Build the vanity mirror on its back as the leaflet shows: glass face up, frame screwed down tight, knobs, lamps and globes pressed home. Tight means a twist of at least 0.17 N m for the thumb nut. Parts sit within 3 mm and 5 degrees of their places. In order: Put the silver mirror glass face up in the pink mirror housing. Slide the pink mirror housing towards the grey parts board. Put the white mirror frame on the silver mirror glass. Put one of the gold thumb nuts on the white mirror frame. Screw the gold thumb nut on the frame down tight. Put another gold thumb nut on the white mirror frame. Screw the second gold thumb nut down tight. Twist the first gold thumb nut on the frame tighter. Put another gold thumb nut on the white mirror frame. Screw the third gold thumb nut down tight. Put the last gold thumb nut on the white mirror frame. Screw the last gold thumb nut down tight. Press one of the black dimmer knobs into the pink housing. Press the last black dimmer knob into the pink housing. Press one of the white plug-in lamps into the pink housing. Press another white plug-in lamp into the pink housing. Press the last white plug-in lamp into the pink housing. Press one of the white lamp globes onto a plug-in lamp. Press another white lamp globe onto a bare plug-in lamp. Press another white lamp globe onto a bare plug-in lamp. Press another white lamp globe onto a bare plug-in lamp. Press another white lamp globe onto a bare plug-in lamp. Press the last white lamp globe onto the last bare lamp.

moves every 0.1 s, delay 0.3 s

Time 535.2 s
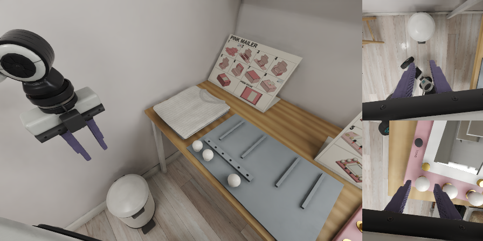C547 R652623197500600500579500562056e609507161 L440593308499600500571500571035e372532278

R465501535
R465501534
R465501534
R465501534
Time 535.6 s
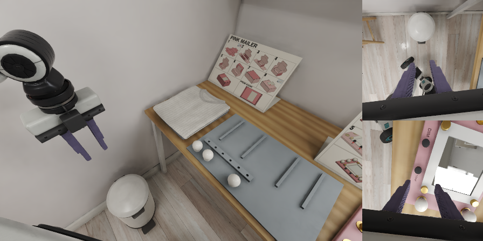C547 R636623214500600500578500562060e611503166 L440593308499600500571500571035e372532278

R465501535501500501503
R465500535e518522514
R465500535
R465500535
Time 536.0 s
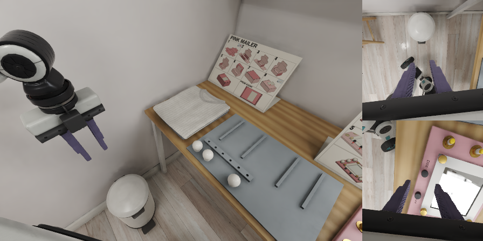C547 R620623229500600500578500562060e617507172 L440593308499600500571500571035e372532278

R465501534500500500503
R465501534500500500503
R465501535500500500503
R466501536501500500503
